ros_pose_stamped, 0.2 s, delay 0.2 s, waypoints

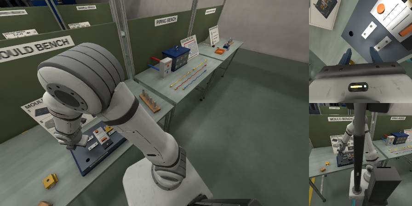R 401 383 122, 26 28 -92, -43 -83 -37, 57. Base. Head -29 47. Camera -7 111 714, 60 -33 -73, -48 -88 0
pose: {position: {x: 0.4011, y: 0.3832, z: 0.1221}, orientation: {x: -0.951, y: 0.241, z: -0.093, w: 0.170}}
gripper: {position: 0.0566}
base: {forward: 0.0000, left: 0.0000, turn_left: 0.000}
head: {pan: -0.501, tilt: 0.818}

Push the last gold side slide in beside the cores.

pose: {position: {x: 0.3654, y: 0.4827, z: 0.1047}, orientation: {x: -0.987, y: 0.022, z: -0.082, w: 0.137}}
base: {forward: 0.0000, left: 0.0000, turn_left: -0.001}
head: {pan: -0.500, tilt: 0.820}
